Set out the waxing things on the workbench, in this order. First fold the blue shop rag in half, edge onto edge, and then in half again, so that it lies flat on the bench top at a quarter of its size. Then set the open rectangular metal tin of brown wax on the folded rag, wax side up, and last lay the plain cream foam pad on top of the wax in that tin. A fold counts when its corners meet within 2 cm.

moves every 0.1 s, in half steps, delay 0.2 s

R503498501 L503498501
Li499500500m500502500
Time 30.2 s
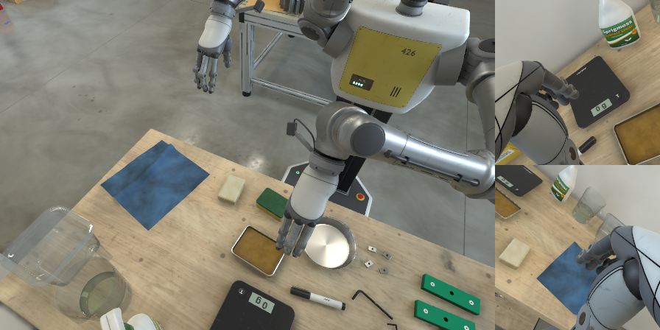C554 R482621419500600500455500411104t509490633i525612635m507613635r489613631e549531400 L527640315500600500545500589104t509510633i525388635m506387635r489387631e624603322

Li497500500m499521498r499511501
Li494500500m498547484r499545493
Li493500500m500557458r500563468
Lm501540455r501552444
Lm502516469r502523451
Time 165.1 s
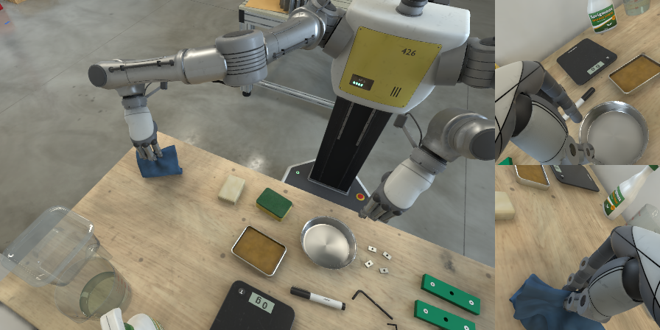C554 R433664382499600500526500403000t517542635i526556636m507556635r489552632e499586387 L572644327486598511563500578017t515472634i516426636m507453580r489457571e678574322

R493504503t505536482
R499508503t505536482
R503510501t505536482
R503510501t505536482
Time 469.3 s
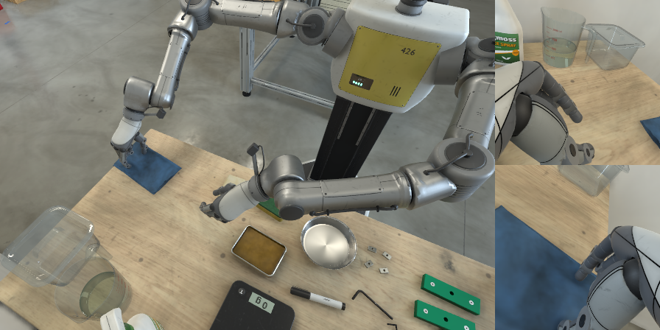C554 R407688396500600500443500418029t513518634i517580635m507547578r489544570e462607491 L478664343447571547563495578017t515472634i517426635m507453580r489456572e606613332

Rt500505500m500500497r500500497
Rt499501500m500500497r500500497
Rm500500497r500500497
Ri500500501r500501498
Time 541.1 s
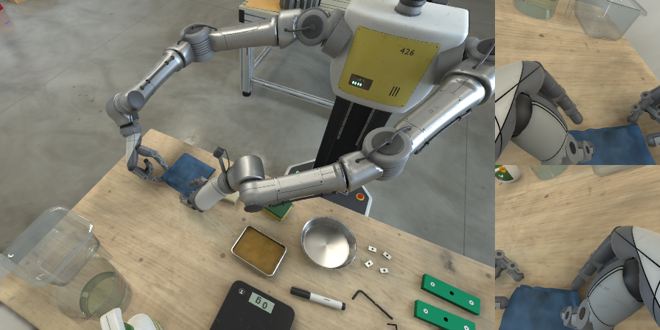C554 R433684378576562480449537423014t515529634i517571636m506548580r489543571e462629477 L457684362442559555554477581013t515470634i517428635m507453580r489456571e585630355

R501498493519494503500
R501500491526490504500
R501504491530490504500
R504502494529490503500
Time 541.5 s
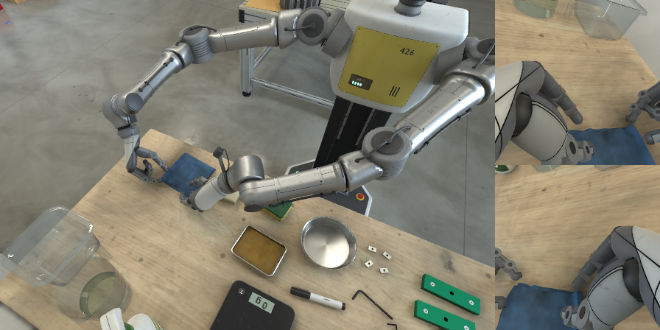C554 R433684377576565490451545425013t515530634i517571636m506548580r489543571e461628471 L457684362442559555554477581013t515470634i517428635m507453580r489456571e585630355

R506500499525492502500
R509498507516494502500
R511496515
R513494516
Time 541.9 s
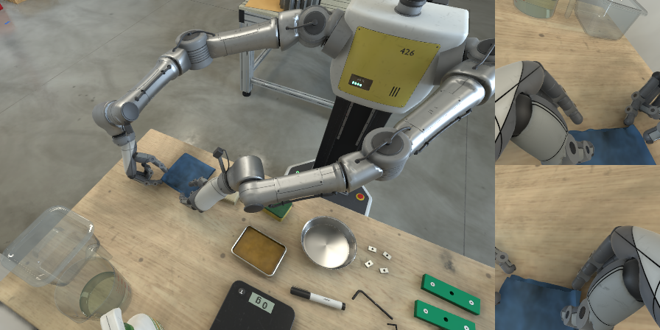C554 R433685377575566505455557432013t515530634i517571636m506548580r489543571e460627463 L456684362442559555554477581013t515470634i517428635m507453580r489456571e585630355

R514490512
R514488507
R515486504
R517486504
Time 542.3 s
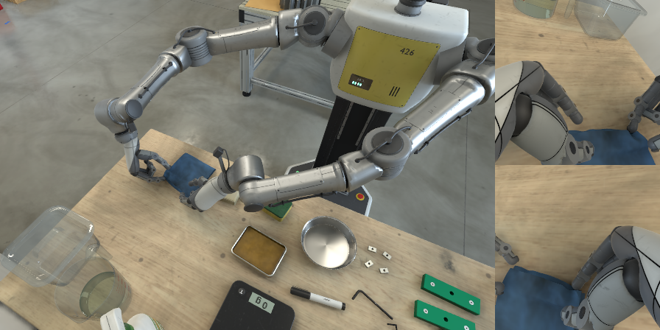C554 R435684379575566506455557432013t515530634i517571636m506548580r489543571e460625466 L457684362442559555554477581013t515470634i517428635m507453580r489456571e585630355

R517486504
R514486503
R511488500
hold
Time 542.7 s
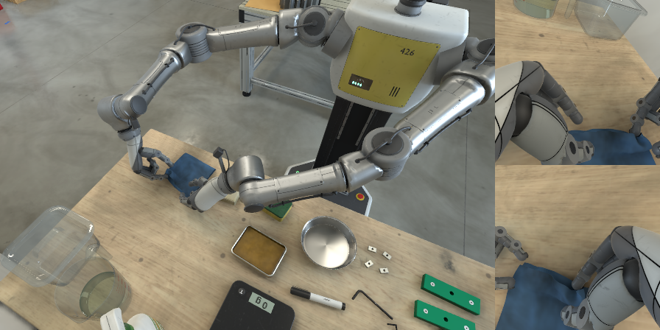C554 R438682380575566506455557432013t515530634i517571636m506548580r489543571e460624469 L457684362442559555554477581013t515470634i517428635m507453580r489456571e585630355

R504496500
hold
hold
R503494503501500502500
R504492505
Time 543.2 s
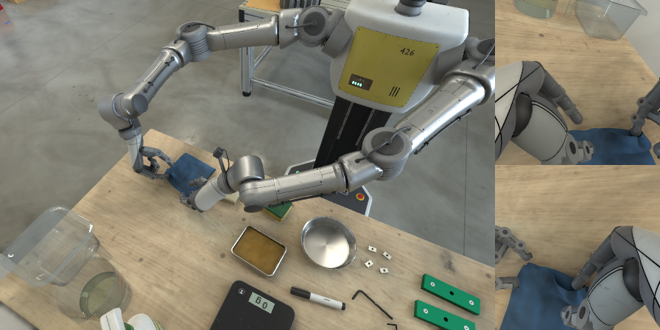C554 R439681380575566506455557432013t515530634i517571636m506548580r489543571e460624469 L456684362442559555554477581013t515470634i517428635m507453580r489456571e585630355

R506490504
R506490504
R506490504
R506490504
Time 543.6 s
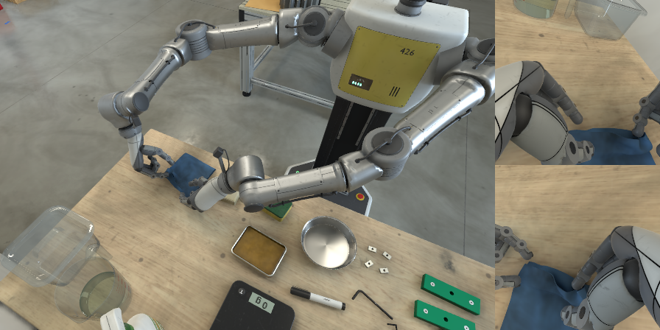C554 R439680380574567506454557432013t515530634i517571636m506548580r489543571e460623470 L457684362442559555554477581013t515470634i517428635m507453580r489456571e585630355

R506490504
R506490504
R506490504
R506492504
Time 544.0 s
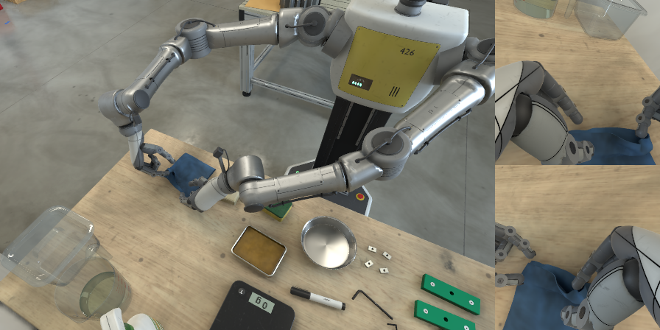C554 R439679381574567506454557432013t515530634i517571636m506548580r489543571e460622471 L457684362442559555554477581013t515470634i517428635m507453580r489456571e585630355

hold
hold
hold
L509496505t500503500i500497500
L510496509498500501500t500502500i500499500
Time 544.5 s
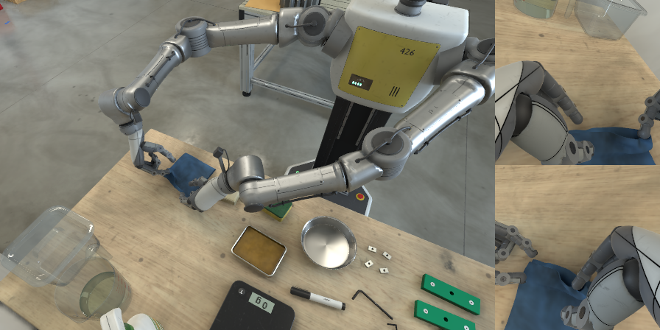C554 R440678381574567506454557432013t515530634i517571636m506548580r489543571e460621472 L457684362442559555554477581013t515470634i517428635m507453580r489456571e585630355

L510494509t499504500i499496500
R503496501 L508494509498500501500t500501500i500499500
L506496508499498503500t499504500i499495500
L506496508t500501500i500499500
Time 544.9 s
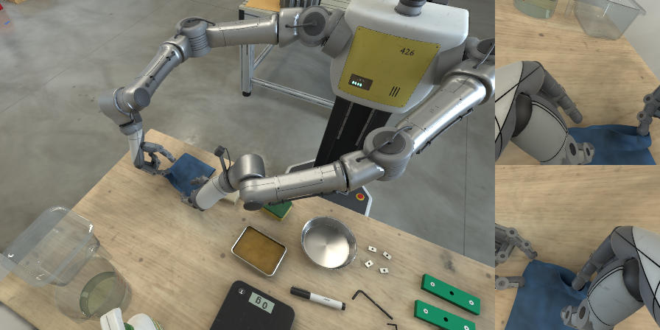C554 R440678381574566506454557432013t515530634i517571636m506548580r489543571e460621472 L457684363442560555554478581018t515473634i516426635m507453580r489456571e586628354

L505496511498500501500t499504500i500496500
L505496511498500501500t500501500i500499500
L505496511498500501500t499504500i500496500
L505496511498498501500t500501500i500499500
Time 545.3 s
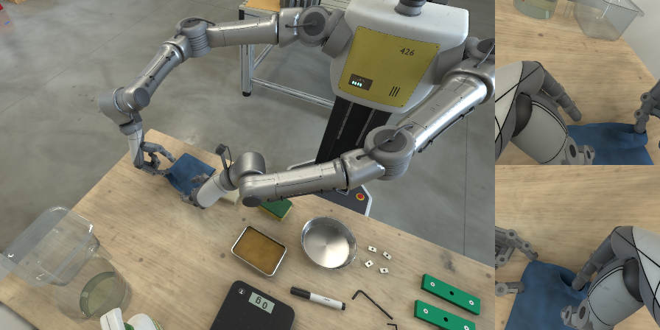C554 R440678381574566506454557432013t515530634i517571636m506548580r489543571e460621472 L457684364440559554553479582021t514475634i516423635m507453580r489456571e585627354

L503498512t499504500i500496500
L501498513499500503500t500501500i500499500
L501498513t500504500i500496500
L502498514498500501500t500501500i500499500
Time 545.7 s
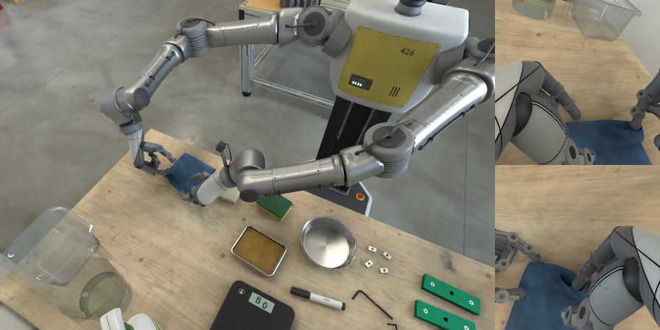C554 R440678381574566506454557432013t515530634i517571636m506548580r489543571e460621472 L457684367440560553553480582027t514479634i516419635m507453580r489456571e584625355

L500498515496498502500t500504500i500496500
L498500516t500501500i500499500
L498500516t499504500i500496500
L499500513t500501500i500499500
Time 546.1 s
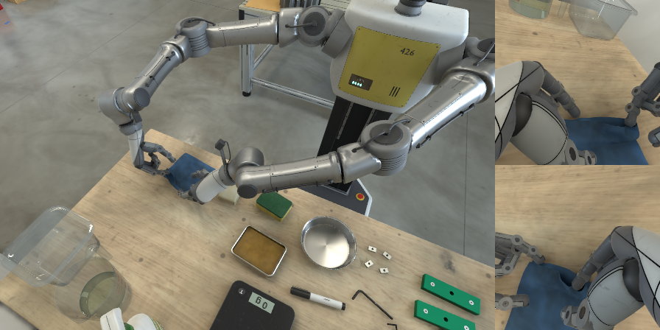C554 R440678381574566506454557432013t515530634i517571636m506548580r489543571e460621472 L455684369439560552553482583031t513482634i516416635m507453580r489456571e582624357

L499500513t499504500i500496500
L497500514t500502500i500499500
L496500517t499505500i500496500
L496500517t499507500i500494500
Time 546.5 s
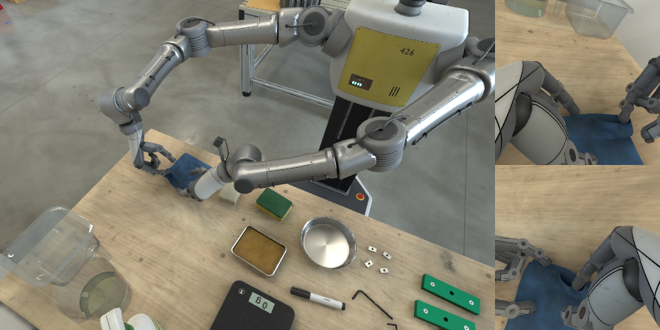C554 R440678381574566506454557432013t515530634i517571636m506548580r489543571e460621472 L454685371439560552553482583036t513485634i516413635m507453580r489456571e581625359

Lt499509500i500491500
L503498507t499510500i500490500e504524509
Lt500502500i500499500e507530506
L503500507t500502500i500499500
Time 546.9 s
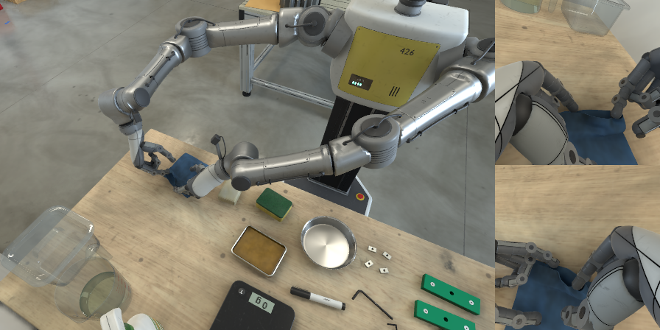C554 R440678381574566506454557432013t515530634i517571636m506548580r489543571e460621472 L452686374439560552553482583046t512492634i516406636m507453580r489456571e580626361

L498500512t500504500i500496500
L500500515t499506500i500493500
L506500515
L510498513
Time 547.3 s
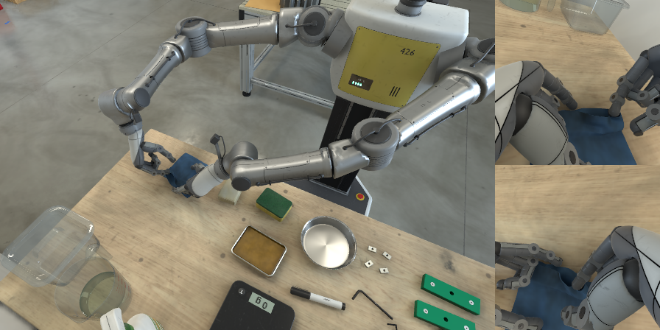C554 R440678381574567506454557432013t515530634i517571636m506548580r489543571e460621472 L452686374439560552553482583054t511497634i516401636m507453580r489456571e580629363

L512496512
L512496512
L513494514
L514492512e507504495
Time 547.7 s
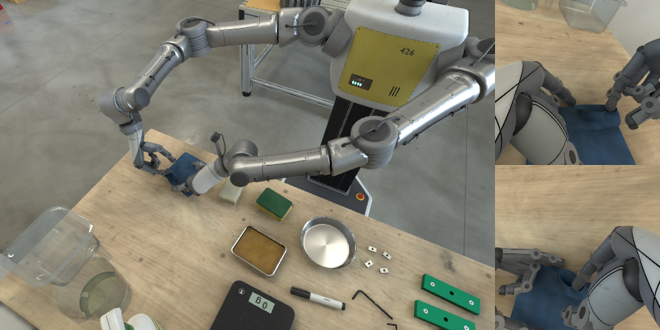C554 R440678381574566506454557432013t515530634i517571636m506548580r489543571e460621472 L452686377439560552553483583061t510501634i516397636m507453580r489456571e580628362

L512490508e505504496
L511492504
hold
hold
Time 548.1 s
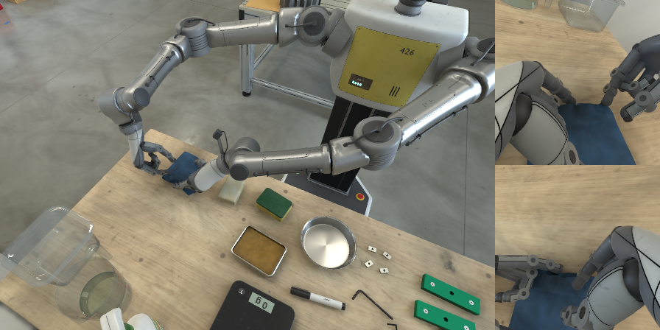C554 R440678381574566506454557432013t515530634i517571636m506548580r489543571e460621472 L453685379439560552553482583061t510502634i516397636m507453580r489456571e581627360

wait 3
L506496504
hold
hold
R501496497t500499500i500501500 L508494503
R500494489t500498500 L508492503
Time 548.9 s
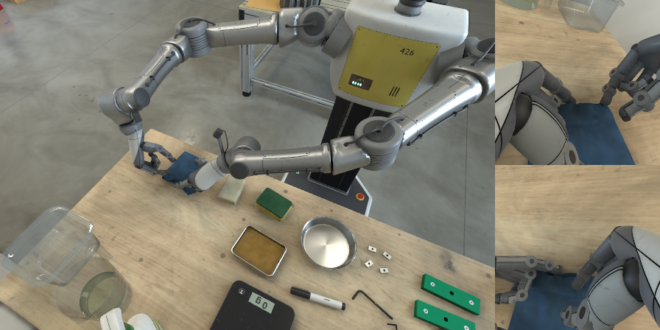C554 R440678381574566506454557432013t515530634i517571636m506548580r489543571e460621472 L454685379439560552553482583061t510502634i516397636m507453580r489456571e581626360

R497496482t499495500i499505500 L506492504
R495500478t500499500i500502500 L506492504
R496508480t500497500i500504500 L506490504
R499516483t500496500i500505500 L506490504
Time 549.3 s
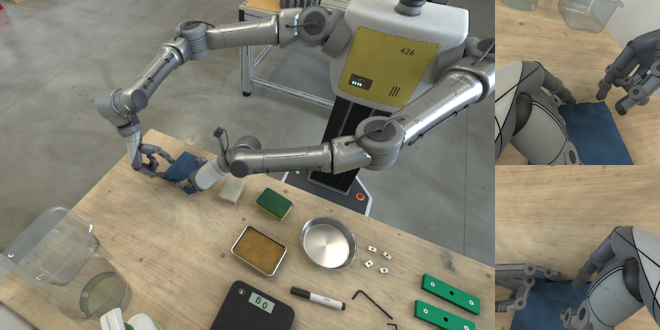C554 R439678378575566506455557432018t515527634i516574636m506548580r489543571e460623468 L454684379439560552553482583061t510502634i516397636m507453580r489456571e581626360

R503520488498500501500
R506522493
R504518500 L505496502
R505514502500500500500
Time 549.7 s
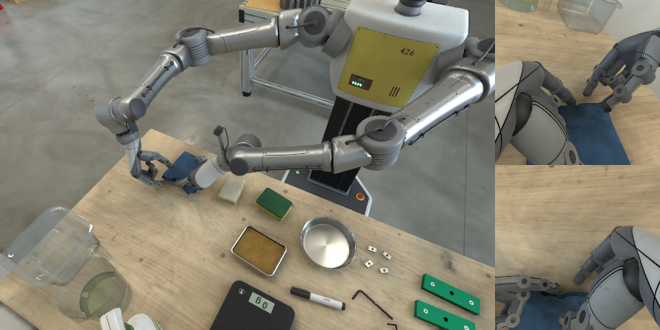C554 R438682375575566506455557432024t514523634i517579636m506548580r489543571e460626464 L454683380439560552553482583061t510502634i516397636m507453580r489456571e581625359

R505506502
R505500502
hold
hold
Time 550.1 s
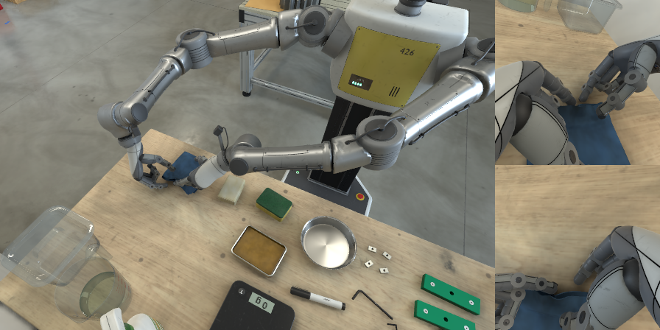C554 R439684375575566506455557432024t514523634i517579636m506548580r489543571e460627464 L454683379439560552553482583061t510502634i516397636m507453580r489456571e581625359

R509500501
R515502500
R518500506
R517498510
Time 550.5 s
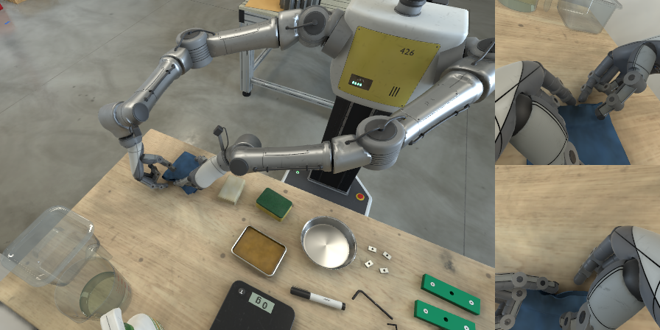C554 R440685375575566506455557432024t514523634i517579636m506548580r489543571e460627465 L454683379439560552553482583061t510502634i516397636m507453580r489456571e581625359

R515498515
R511498515i499500500
R508494514e498490505
R507492512e497488503
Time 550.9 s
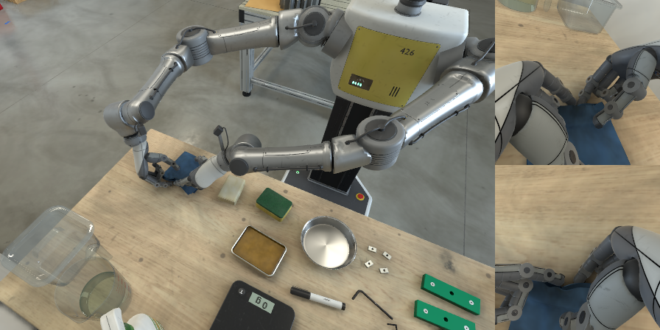C554 R442685377575566506455557432024t514523634i517578635m506548580r489543571e460626468 L454683380439560552553482583061t510502634i516397636m507453580r489456571e581625359

R507488512e500496504
R507488512e500498504
R505488511e501500502
R503490512
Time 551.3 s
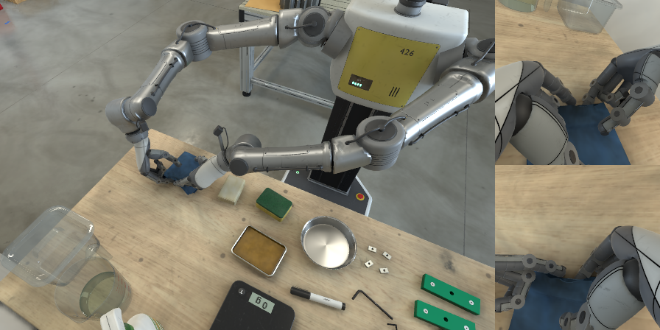C554 R443683379575566506455557432024t514523634i516578636m506548580r489543571e460623472 L454683379439560552553482583061t510502634i516397636m507453580r489456571e581625359

R502490510
R502492510
hold
hold
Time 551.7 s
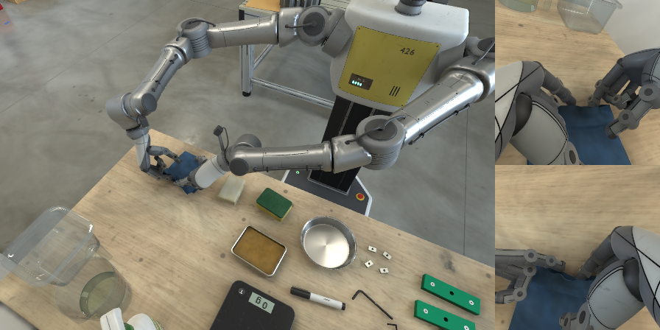C554 R443682381575566506455557432024t514523634i516578636m506548580r489543571e460623473 L454683380439560552553482583061t510502634i516397636m507453580r489456571e581625360

hold
Rt501504500i500496500
R502498499t501505500i500495500
R501498497t501505500i500494500
R501500497t501504500i500494500
R501502497t501504500i500494500
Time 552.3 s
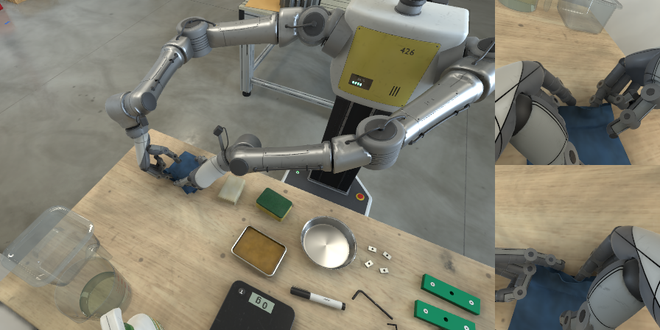C554 R443682381575566506455557432018t515527634i516575636m506547580r489543571e460623473 L454683380439560552553482583061t510502634i516397636m507453580r489456571e581625360

R499502498t501504500i500494500
R499502498t500504500i500494500
R500502496t501504500i501494500
R500502496t501504500i501494500
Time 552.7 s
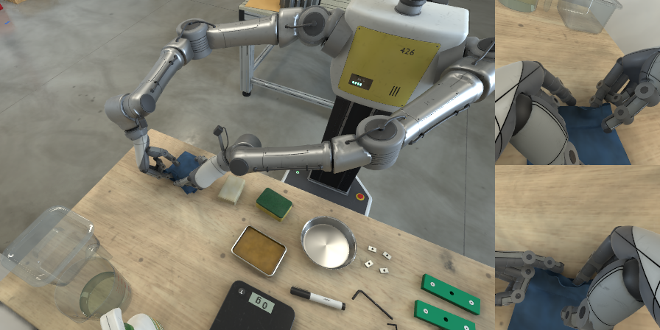C554 R442683381575566506455557432011t515531634i517569636m506547580r489543571e460623472 L454683379439560552553482583061t510502634i516397636m507453580r489456571e581625360

R500500496t501504500i501494500
R501500497t500504500i500494500
R501502497t501504500i501494499
R501502497t501504500i501493499
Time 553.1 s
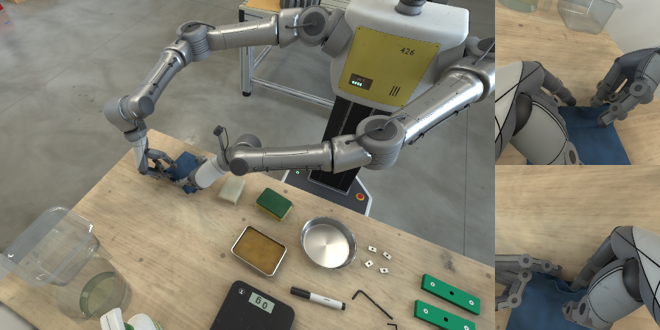C554 R442684379575566506455557432001t516537634i518561636m506547580r489543571e460624470 L454683379439560552553482583061t510502634i516397636m507453580r489456571e581625360

R498500496t501504500i501494499
R499500498t501505500
Rt501506500
R504498500t501509498i501493498
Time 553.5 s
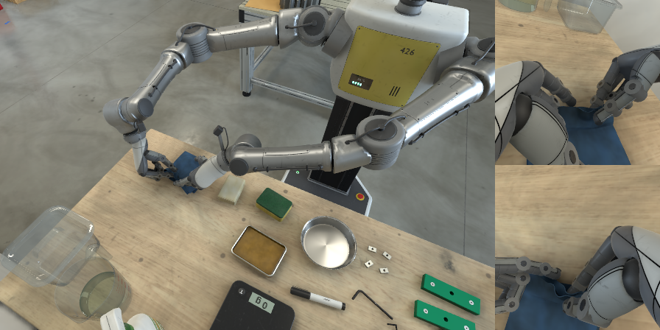C554 R441684378575566506455557432000t517539635i518555636m506547580r489543571e460625469 L454683380439560552553482583061t510502634i516397636m507453580r489456571e581625360

Rt502522492i503480491m501500497r500501498
Rt504534484i506468483r500500497
Rt505537482i507464480m500500497r500500497
Rt505537482m500500497r500500497
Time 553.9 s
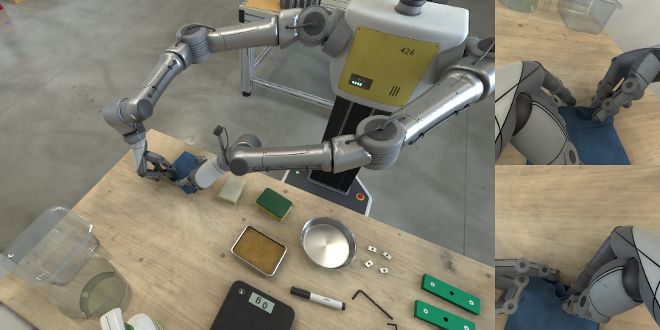C554 R441685378575566506455557432000t517540635i519555636m506548579r489543571e460625469 L454683380439560552553482583061t510502634i516397636m507453580r489456571e581625360

Rt505537482m500500497r500500497
Rt505537482m500500497r500500497
R506494504499500503500t505537482m500500497r500501497
R508488508497500503500t505537482m500500497r500501497
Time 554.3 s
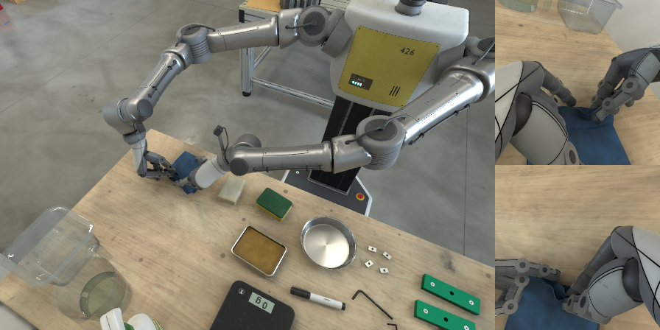C554 R441685378575566506455557432000t517540635i518554635m507548574r489543566e460625469 L454683380439560552553482583061t510502634i516397636m507453580r489456571e581625360

R509484511493500505500t505537482m500500497r500501497
R510482513492500506500t505537482m500500497
R511482515492500506500t505537482m500500497r500501498
R510482513492500506500t505537482m500501498
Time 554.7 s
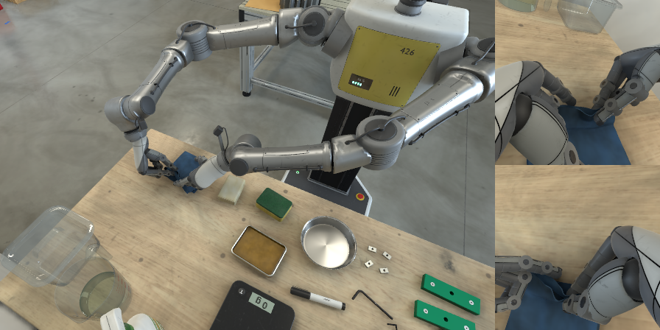C554 R442683380573568504453554430000t517540635i518554635m507548571r489545562e460623474 L454683380439560552553482583061t510502634i516397636m507453580r489456571e581625359

R511484511493500505500t505537482r500502499
R508486509495500504500t505537482m500501499
R507490506496500502500t505537482
Rt505537482
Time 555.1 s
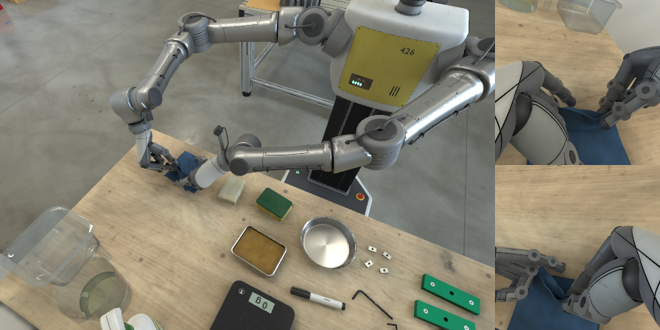C554 R443680382570571501451548427000t517540635i518554635m507549568r489546560e461620480 L454683380439560552553482583061t510502634i516397636m507453580r489456571e581625359

Rt505537482
Rt505537482
R503498501t505537482
Rt505537482
Rt505537482 L507494501
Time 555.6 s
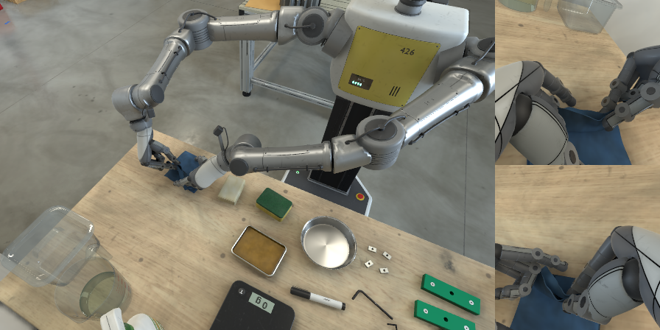C554 R444680382570572500451547427000t517540635i518554635m507549567r489547560e461620480 L454683380439560552553482583061t510502634i516397636m507453580r489456571e581625360

Rt505537482 L514488496
Rt505537482 L522480491499500503500t500501500i500501500
Rt505537482 L530472483t501497500i500505500
Rt505537482 L538466482t501494500i500508500
R501500497502500499500t505537482 L545468478t502491500i500510500
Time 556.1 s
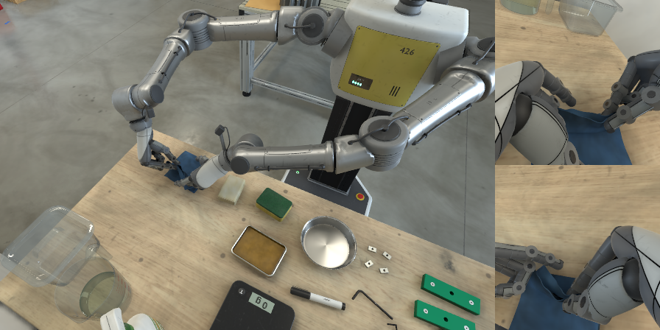C554 R444680382570571500451547427000t517540635i518554635m507549567r489547560e461620480 L456681378438559551553483583061t510502634i516397636m507453580r489456571e584622354

R499502492504500498500t505537482 L553474475t502491500i500510500
R496506486507500495500t505537482 L555482472501502497500t502491500i500510500
R496508485508500494500t505537482 L555488470503502497500t502491500i500510500
R495512483508500494500t505537482 L547492473503502497500t502491500i500504500
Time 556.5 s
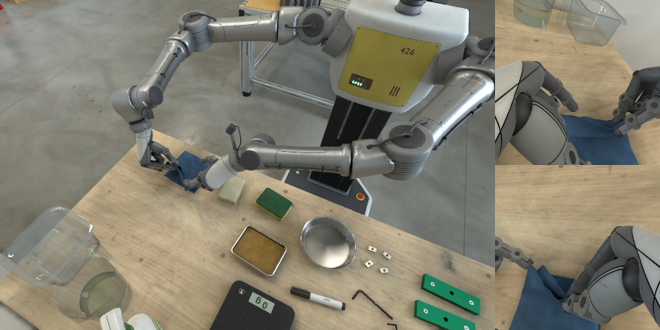C554 R443680381571571501452549428000t517540635i518554635m507549567r489547560e460622477 L465675373438559551553484583044t512491634i516410636m507453580r489456571e592617344

R496512485508500494500t505537482 L540496476502502495500t500498500
R497512488507500497500t505537482 L530496483t500495499i501509499m500500499r500500499
R501512491506500498500t505537482 L521496489501500497500t500503500i500502500m500501500r500501500
R500508496504500498500t505537482 L514498496502500499500t500499500i500501500m500500501r500500501
